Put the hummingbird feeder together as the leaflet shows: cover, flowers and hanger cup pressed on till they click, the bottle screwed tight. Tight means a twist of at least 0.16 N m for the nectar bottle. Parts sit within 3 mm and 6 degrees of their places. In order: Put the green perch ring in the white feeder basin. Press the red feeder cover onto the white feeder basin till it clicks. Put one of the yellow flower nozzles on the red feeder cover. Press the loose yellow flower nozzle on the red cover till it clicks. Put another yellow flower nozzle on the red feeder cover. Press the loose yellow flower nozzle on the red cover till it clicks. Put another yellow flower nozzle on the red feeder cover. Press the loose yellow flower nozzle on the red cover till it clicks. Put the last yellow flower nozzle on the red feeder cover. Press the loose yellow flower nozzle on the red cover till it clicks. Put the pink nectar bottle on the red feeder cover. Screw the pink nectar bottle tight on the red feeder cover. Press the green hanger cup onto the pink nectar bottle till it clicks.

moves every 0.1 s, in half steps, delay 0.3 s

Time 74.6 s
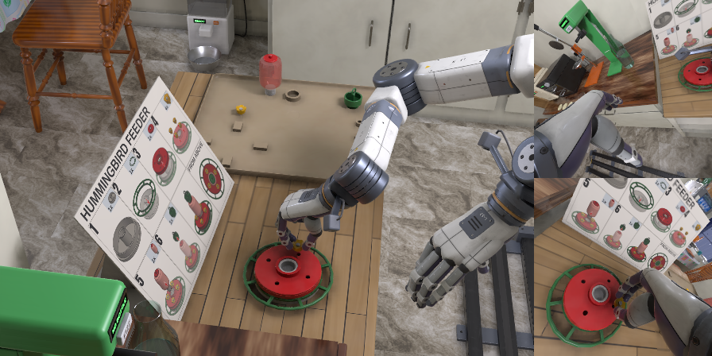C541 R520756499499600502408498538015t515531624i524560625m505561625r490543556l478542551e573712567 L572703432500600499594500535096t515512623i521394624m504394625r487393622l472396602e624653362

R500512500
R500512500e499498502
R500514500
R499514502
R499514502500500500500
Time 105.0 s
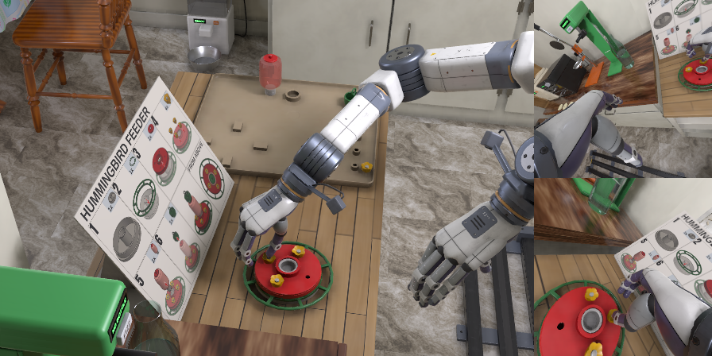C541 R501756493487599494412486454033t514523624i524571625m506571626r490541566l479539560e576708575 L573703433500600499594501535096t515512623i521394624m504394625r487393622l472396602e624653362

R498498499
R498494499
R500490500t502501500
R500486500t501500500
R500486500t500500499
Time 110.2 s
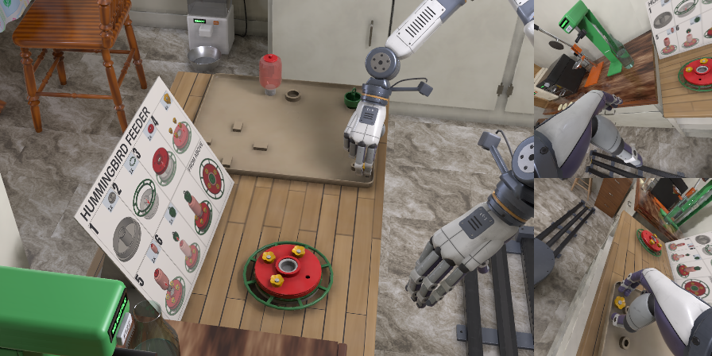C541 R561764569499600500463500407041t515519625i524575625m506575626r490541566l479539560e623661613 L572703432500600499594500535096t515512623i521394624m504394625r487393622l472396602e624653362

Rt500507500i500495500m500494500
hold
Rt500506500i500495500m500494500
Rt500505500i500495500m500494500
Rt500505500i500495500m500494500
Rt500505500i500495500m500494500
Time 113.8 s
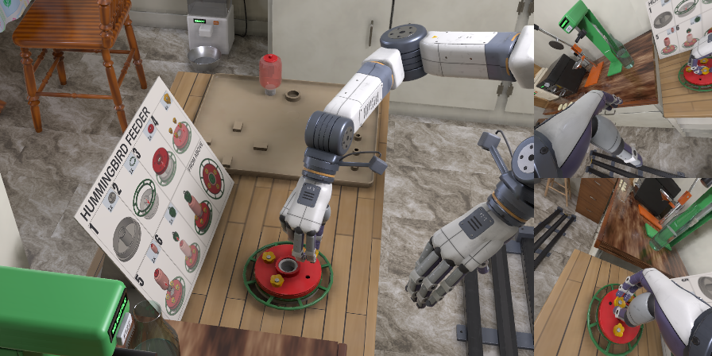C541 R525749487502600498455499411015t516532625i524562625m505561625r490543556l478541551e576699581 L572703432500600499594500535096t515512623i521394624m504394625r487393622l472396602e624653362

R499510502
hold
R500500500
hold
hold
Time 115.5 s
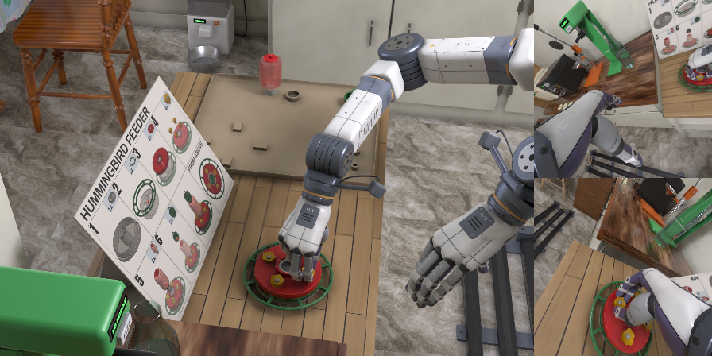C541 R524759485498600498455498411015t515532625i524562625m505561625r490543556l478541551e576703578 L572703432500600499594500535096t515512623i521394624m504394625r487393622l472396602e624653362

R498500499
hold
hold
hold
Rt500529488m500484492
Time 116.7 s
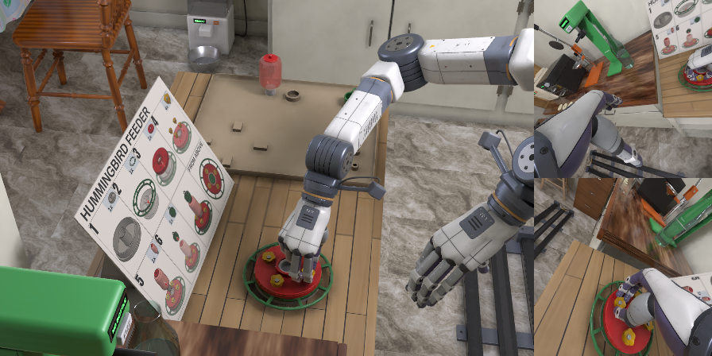C541 R524759485499600498455498411016t515531625i524562625m505561625r490543556l478541551e576704578 L572703432500600499594500535096t515512623i521394624m504394625r487393622l472396602e624653362

R499474497499500502500t500495500i500504501m501506500r500498506l500499503
R498474495493500505500i500501500m501502500r500499504l501498504
R494478488486500506500t500501500r500497504l501498503
R493488479484500506500r500498503l501499503
R490498475487500505500r500499503
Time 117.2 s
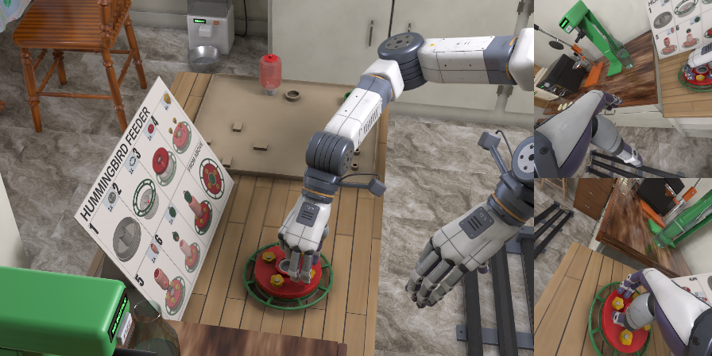C541 R524756485498600498455498411035t515522625i524572626m506571625r490542559l478540554e576703578 L572703432500600499594500535096t515512623i521394624m504394625r487393622l472396602e624653362

R493510481l500500502
R497520492496500503500r500500502
R499526497499500502500r500501502l500501501
R499526502
R499526502
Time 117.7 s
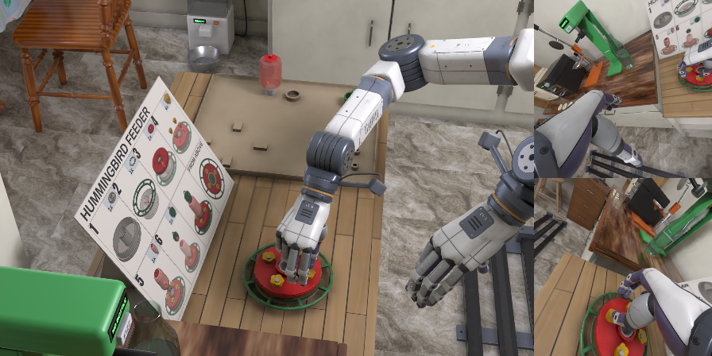C541 R522754481494599488455486412034t515523625i524571625m506571625r490539564l479539558e576704578 L572703432500600499594500535096t515512623i521394624m504394625r487393622l472396602e624653362

R499520502t499499500
R500508500
R500498500
R498490499t499498500
R500486500t499498500
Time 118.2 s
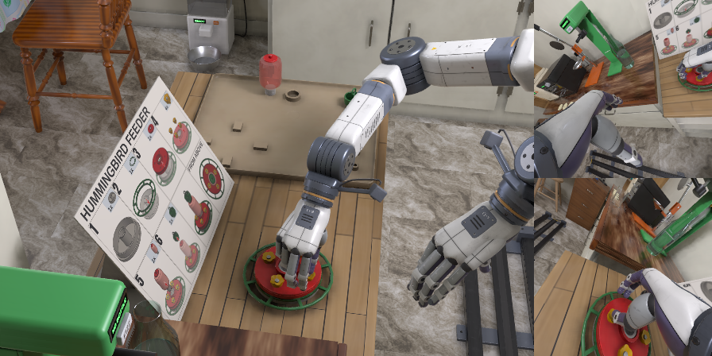C541 R522756480493599487455485412032t516524624i524571625m506571625r490540566l479539559e576706578 L572703433500600499594501535096t515512623i521394624m504394625r487393622l472396602e624653362

R502488501t500499500
Rt500501500
hold
hold
R498486508500504500500t500490500i500510500m500510500
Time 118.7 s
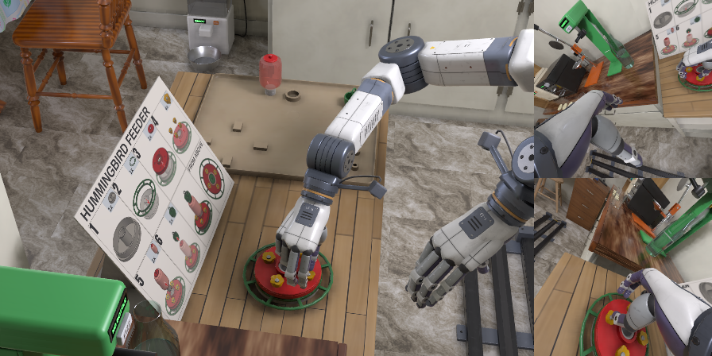C541 R522755480493599487455486412034t515522624i524571625m506571625r490540566l479539559e576705578 L572703432500600499594500535096t515512623i521394624m504394625r487393622l472396602e624653362

R499472521500508500500t500478500i500522500m500522500
R495466551501514498500t500479500
R493468579501522498500
R490472599503526499500
R490476608503528499500
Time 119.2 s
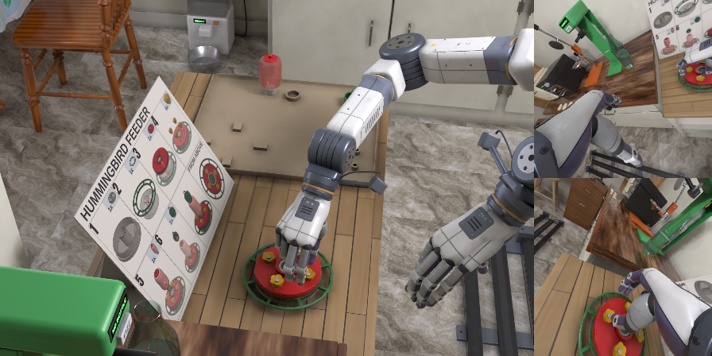C541 R522752482493599488453486413053t515513625i524582626m506582626r490540566l479539559e577703580 L572703432500600499594500535096t515512623i521394624m504394625r487393622l472396602e624653362

R488476612501530498500
R490480613502530496500
R491480611504528497500
R489482610504528497500
R488482612501530498500
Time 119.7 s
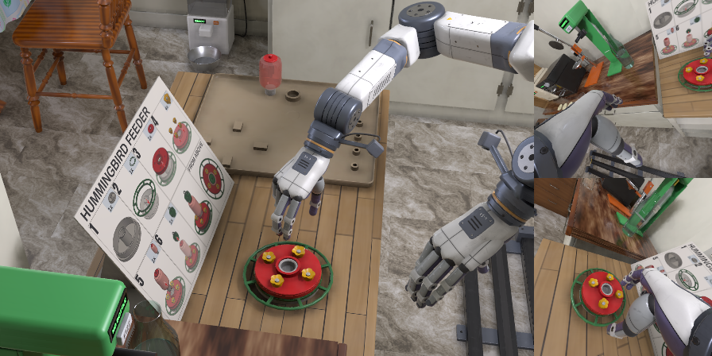C541 R520744507491599491434487426078t515500624i524593625m506593625r490540566l479539559e588692595 L572703432500600499594500535096t515512623i521394624m504394625r487393622l472396602e624653362

R488484612501530498500
R487482614502528496500
R486482611502528496500
R486482611502530496500
R488484612502530496500
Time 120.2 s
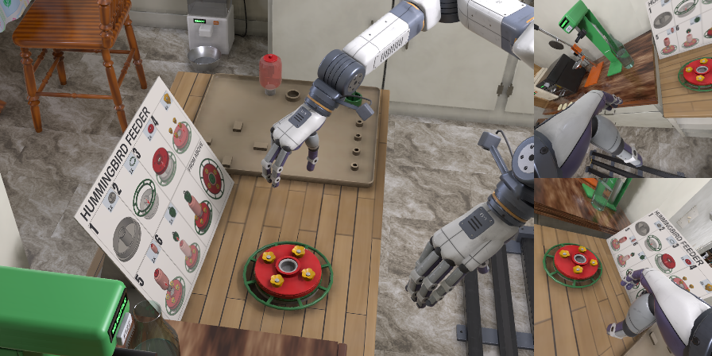C541 R517739537491599495416490446078t515500624i524593625m506593625r490540566l479539559e601677606 L572703432500600499594500535096t515512623i521394624m504394625r487393622l472396602e624653362

R490482613501530498500
R490482613503528499500e531472508
R488484612504528497500
R486486611502530496500
R488486612502530496500
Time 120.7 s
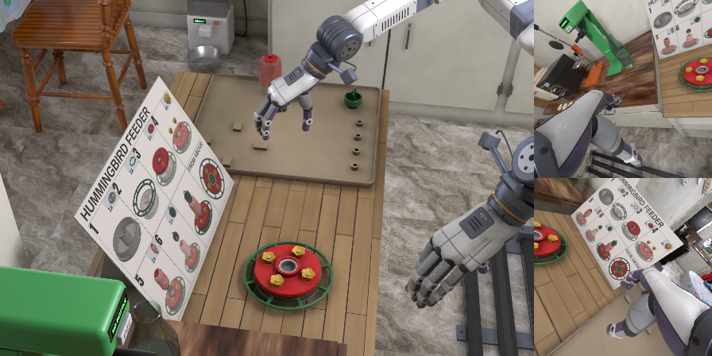C541 R514735566493600497405493470078t515500624i524593625m506593625r490540566l479539559e611665610 L572703432500600499594500535096t515512623i521394624m504394625r487393622l472396602e624653362

R487484614501530498500
R487486614501528498500
R488488612499528497500
R488490612499530497500
R487490614501530498500
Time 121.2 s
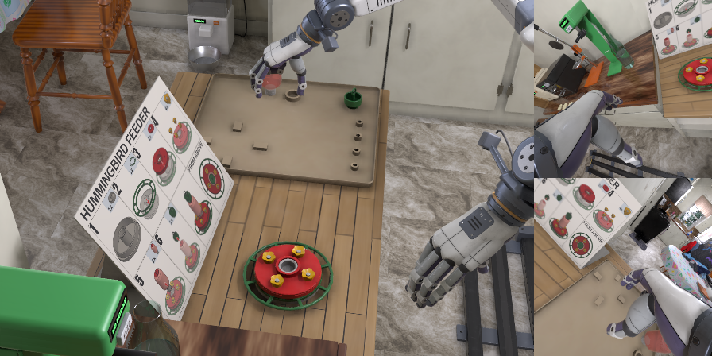C541 R512731593495600500400495493078t515500624i524593625m506593625r490540566l479539559e615661611 L572703432500600499594500535096t515512623i521394624m504394625r487393622l472396602e624653362

R487494614502530496500
R489496610502528496500
R489502601501526498500
R490508586501522498500
R493520561501518498500
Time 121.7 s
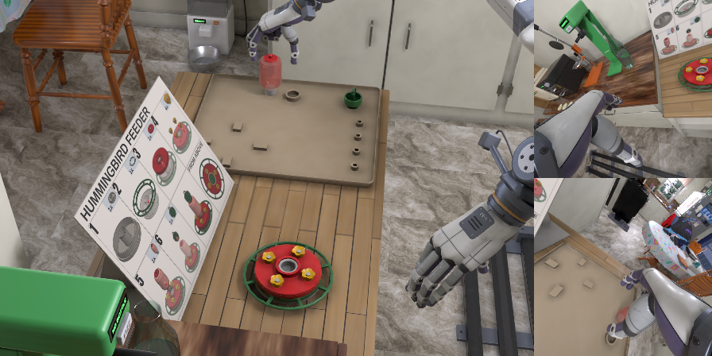C541 R508728626498600500403498523078t515500624i524593625m506593625r490540566l479539559e613664611 L572703432500600499594500535096t515512623i521394624m504394625r487393622l472396602e624653362

R495530538503512499500
R498530517502506501500
R500526504
R500514500
hold
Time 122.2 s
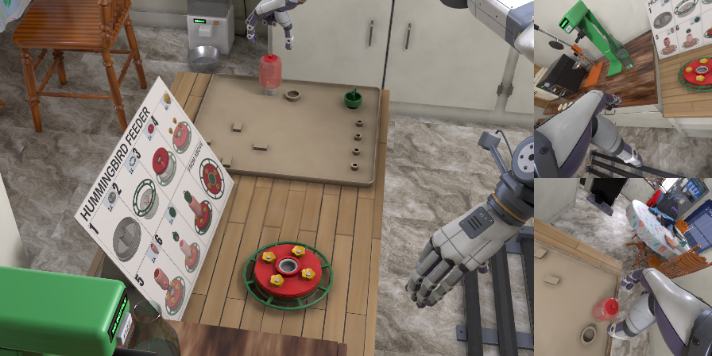C541 R507731646500600500408500540078t515500624i524593625m506593625r490540566l479539559e605672608 L572703432500600499594500535096t515512623i521394624m504394625r487393622l472396602e624653362

hold
R500502500
hold
R500500500
R500502500
R498518499
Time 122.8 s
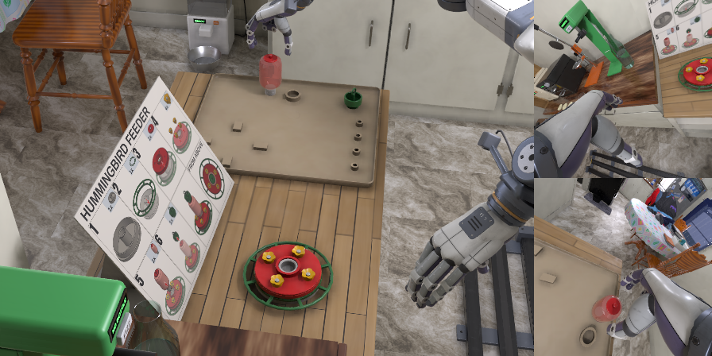C541 R507735646500600501409499541078t515500624i524593625m506593625r490540566l479539559e604673608 L572703432500600499594500535096t515512623i521394624m504394625r487393622l472396602e624653362

R499536497
R499548497
R497550501
R499542502
R500528500
R502512501
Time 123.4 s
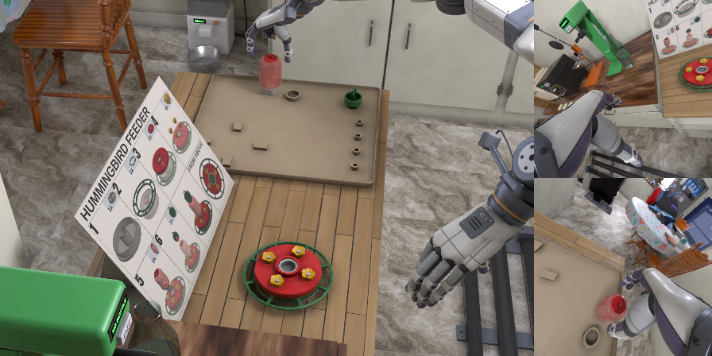C541 R506741646500600500409499541078t515500624i524593625m506593625r490540566l479539559e603675607 L572703432500600499594500535096t515512623i521394624m504394625r487393622l472396602e624653362

R500504500
hold
hold
hold
Rt500506500i500494500m500495500
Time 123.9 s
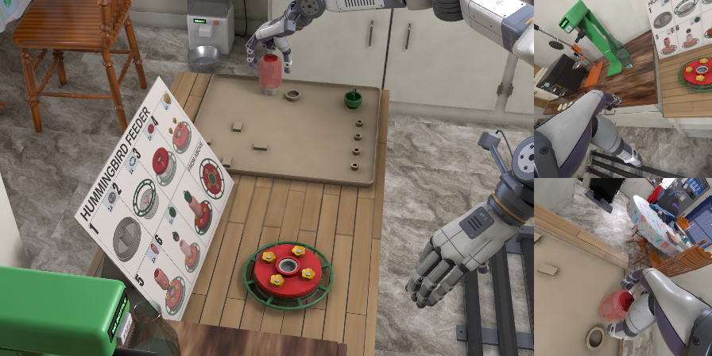C541 R506748646500600500409499541078t515500624i524593625m506593625r490540566l479539559e602678606 L572703432500600499594500535096t515512623i521394624m504394625r487393622l472396602e624653362

hold
Rt500506500i500494500m500495500
Rt500505500i500494500m500495500
Rt500505500i500494500m500495500
Rt500505500i500494500m500495500
Rt500505500i500495500m500495500
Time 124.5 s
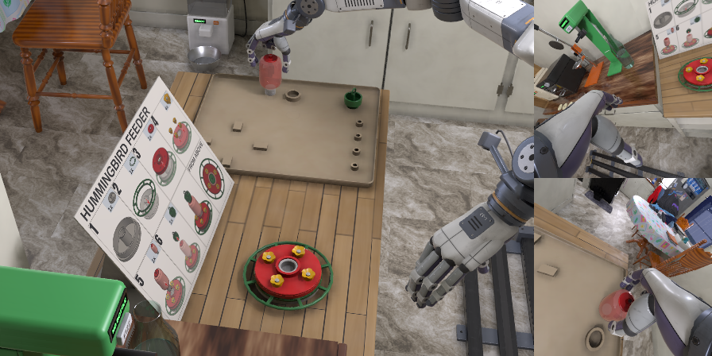C541 R506748646500600500409499541067t515506624i524587625m506588625r490540566l479539559e602678606 L572703432500600499594500535096t515512623i521394624m504394625r487393622l472396602e624653362

Rt500504500i500495500m500495500
Rt500499500i500500501m500495500
Rt501500500m500499500
Rt501512499i499495499m500496499r500500499l500500499
Rt501525497i499488498m500491498r500500497l500500497
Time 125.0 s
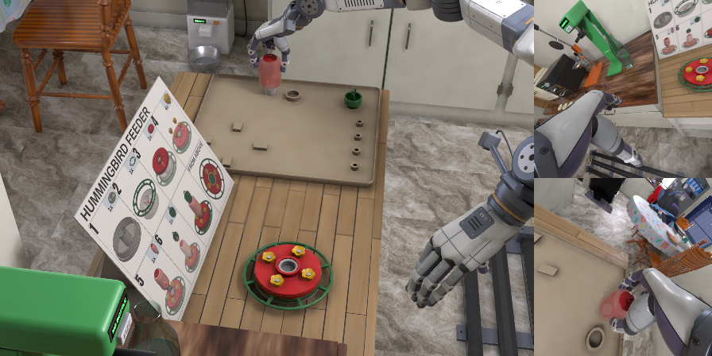C541 R506748646500600500409499541054t515511624i524579625m506581625r490540566l479539559e602678606 L572703432500600499594500535096t515512623i521394624m504394625r487393622l472396602e624653362

Rt502532493i499485497m500486496l501500497
Rr500500497
Rt502531493i498483497m500484496r500500497l501501498
Rl500500498
Rr499500497l500500498
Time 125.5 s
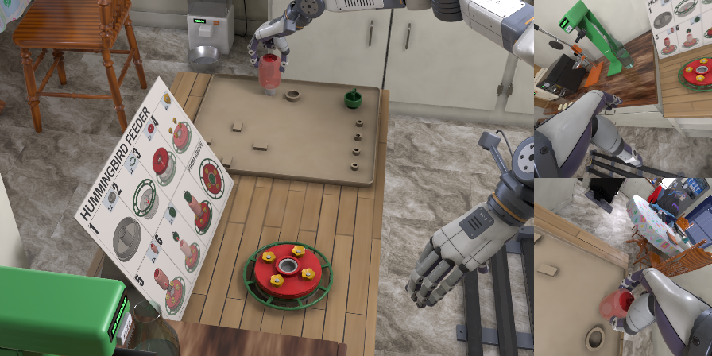C541 R506748646500600501409499541050t515514624i524578625m506580625r491540564l479539557e602678606 L572703432500600499594500535096t515512623i521394624m504394625r487393622l472396602e624653362

Rr499500497l500500498
hold
R501492498r500501498l500501498
R501476498500498500500
R502466483500492500500
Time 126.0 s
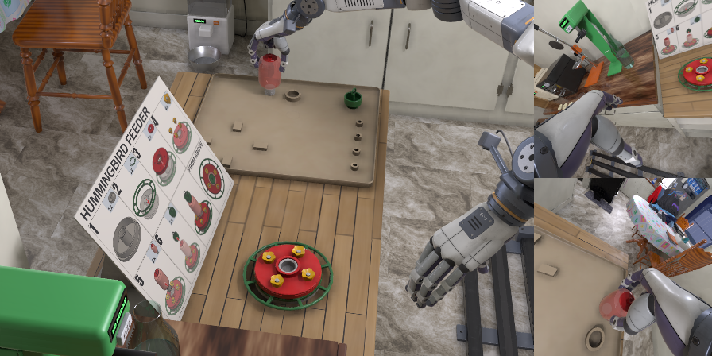C541 R506748646500600500409499541050t515514624i524578625m506579625r490540559l479540554e602678606 L572703432500600499594500535096t515512623i521394624m504394625r487393622l472396602e624653362

R504466460500484500500r500501499l500501499
R506472432500476500500
R506474410500470500500
R507478394500466500500t503531493r500501499
R509482389500464500500
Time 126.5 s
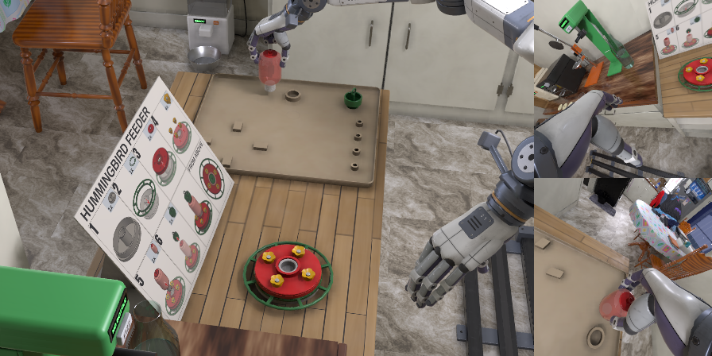C541 R506742642500600500406499535050t515514624i524578625m506579625r490541557l478541552e604674608 L572703433500600499594500535096t515512623i521394624m504394625r487393622l472396602e624653362

R509484389498462499500
R509486389498462499500
R506488390498464499500
R506490392500464500500
R506490392500464500500
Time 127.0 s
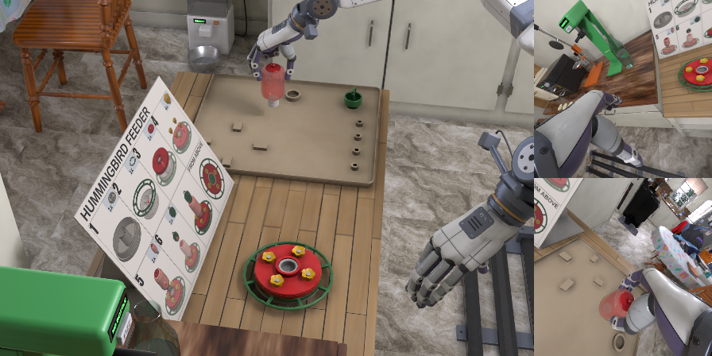C541 R508737616499600501400499506050t515514624i524578625m506579625r490542556l478542551e611665610 L572703432500600499594500535096t515512623i521394624m504394625r487393622l472396602e624653362

R506488390497464501500
R506488390498464499500
R508490391500464500500
R508490391500464500500
R508490391498464499500
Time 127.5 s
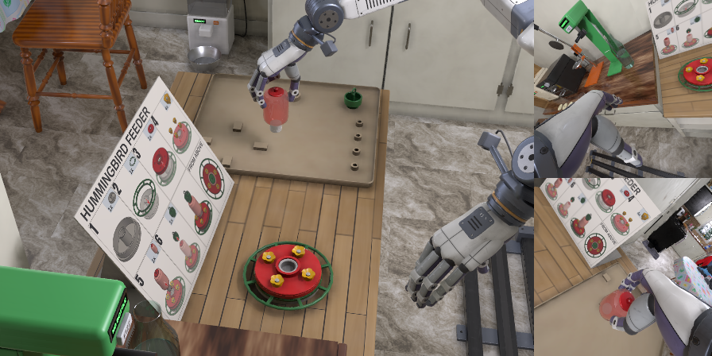C541 R510734587499600501404499473050t515514624i524578625m506579625r490542556l478542551e611665610 L572703432500600499594500535096t515512623i521394624m504394625r487393622l472396602e624653362

R506490390498464499500
R506492390500464500500
R506492392500464500500e455538478
R506492390498464499500e449540469
R506490387497464501500e445544462
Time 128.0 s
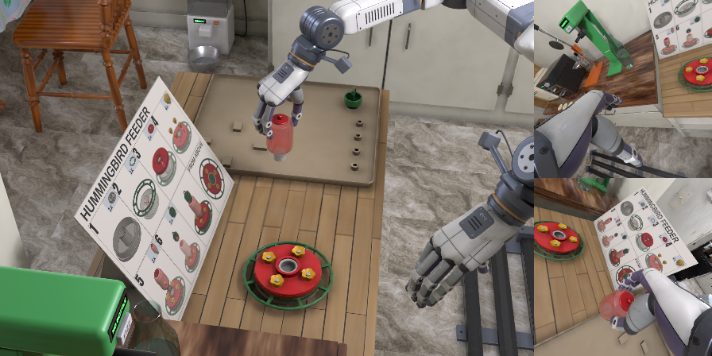C541 R512731558499600500418499443050t515514624i524578625m506579625r490542556l478542551e604673608 L572703432500600499594500535096t515512623i521394624m504394625r487393622l472396602e624653362

R509498389500464500500e445546458
R509494389499464502500
R508496391500464500500
R509498393500464500500
R507500393500464500500
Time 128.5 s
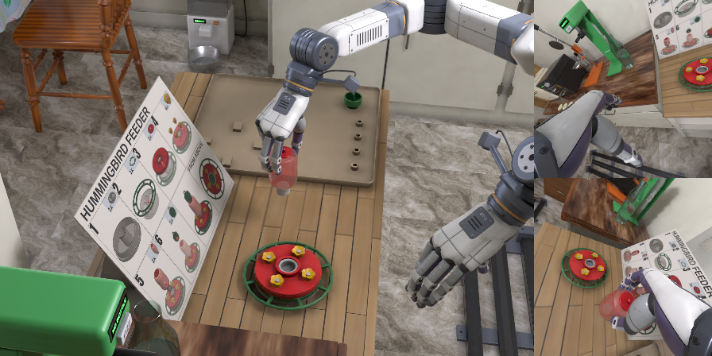C541 R513730529499600500441499419050t515514624i524578625m506579625r490542556l478542551e591685599 L572703432500600499594500535096t515512623i521394624m504394625r487393622l472396602e624653362

R506504401500468500500
R505510411498472499500
R505520434500476500500
R504530455499482502500
R502532477499490502500e493510483
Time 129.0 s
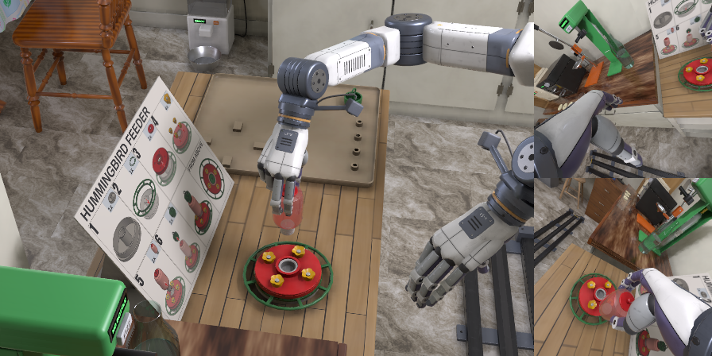C541 R515730501499600500469499405050t515514624i524578625m506579625r490542556l478542551e576694583 L572703432500600499594500535096t515512623i521394624m504394625r487393622l472396602e624653362

R502528492
R500518500
hold
hold
hold
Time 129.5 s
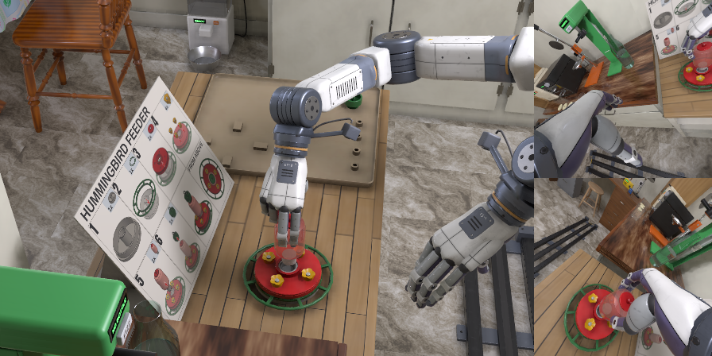C541 R516736490498600499483499402050t515514624i524578625m506579625r490542556l478542551e571698575 L572703432500600499594500535096t515512623i521394624m504394625r487393622l472396602e624653362

R500502500
R500506500
R500510500
R500510500
R502510501
R502512501
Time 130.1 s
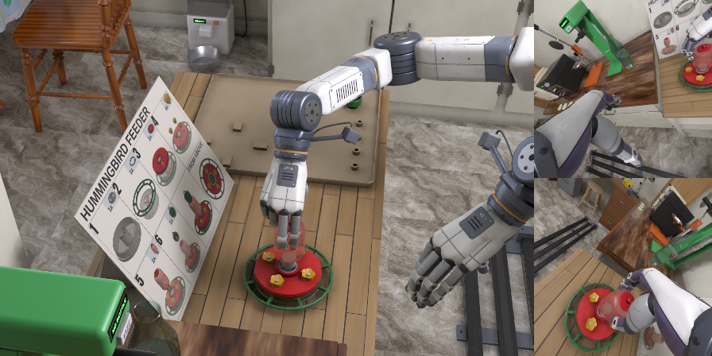C541 R516738490498600499482499402050t515514624i524578625m506579625r490542556l478542551e572699575 L572703432500600499594500535096t515512623i521394624m504394625r487393622l472396602e624653362

R500512500
R500510500
hold
R502498501
hold
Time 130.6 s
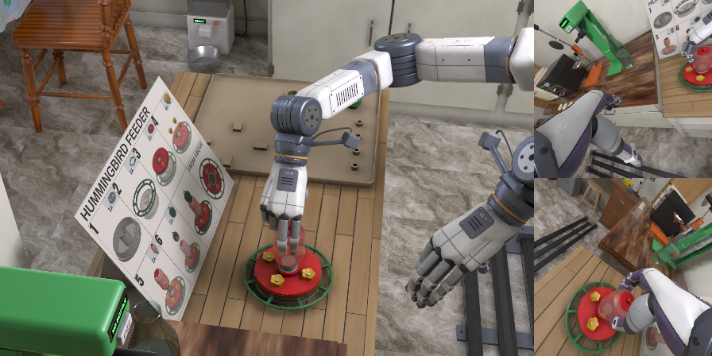C541 R516741490498600499482499402050t515514624i524578625m506579625r490542556l478542551e572700575 L572703432500600499594500535096t515512623i521394624m504394625r487393622l472396602e624653362

hold
hold
hold
hold
R500502500500510500500
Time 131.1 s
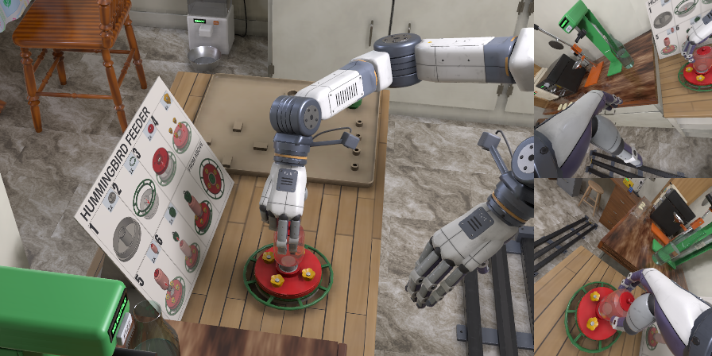C541 R516741490498600499482499402050t514514624i524578625m506579625r490542556l478542551e572700575 L572703432500600499594500535096t515512623i521394624m504394625r487393622l472396602e624653362

R500504500501534498500
R502508501501560498500
R502508501500580500500
R500508500500592500500
R500508500498596499500t505531492m499483495r500501499
R500510500498596499500
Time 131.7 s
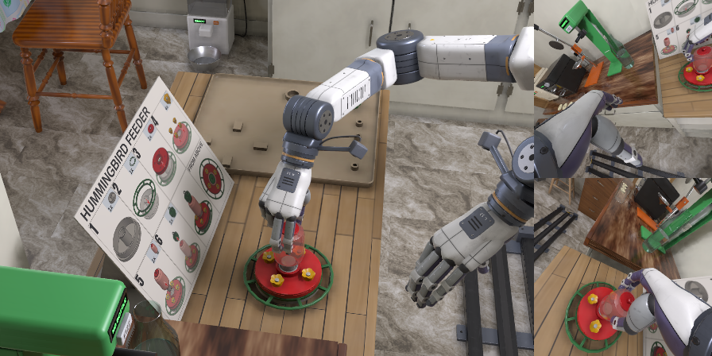C541 R516741490499600500460499408050t514514624i524578625m506579625r490542556l478542551e574700577 L572703432500600499594500535096t515512623i521394624m504394625r487393622l472396602e624653362

R500510500498598499500
R500510500501600498500
R500508500501600498500
R499508502501598498500
R499510502499598497500
